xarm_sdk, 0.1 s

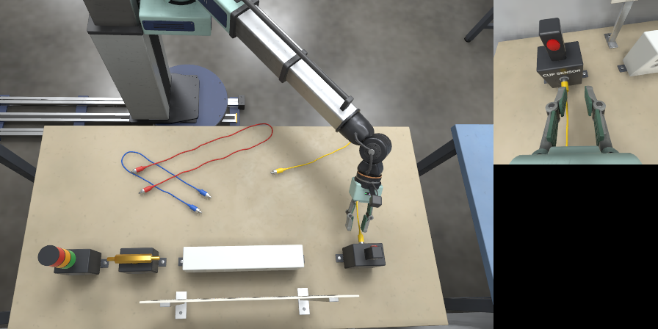R 565 -805 84, -8 -75 -65, -99 12 -1, 31. Camera 189 -983 1073, 7 34 -94, 100 -2 6
arm.set_servo_cartesian([565.2, -805.5, 84.3, -179.4, -49.1, -97.1])
arm.set_gripper_position(279)

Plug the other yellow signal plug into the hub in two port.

arm.set_servo_cartesian([521.7, -777.0, 84.4, -179.8, -49.0, -113.2])
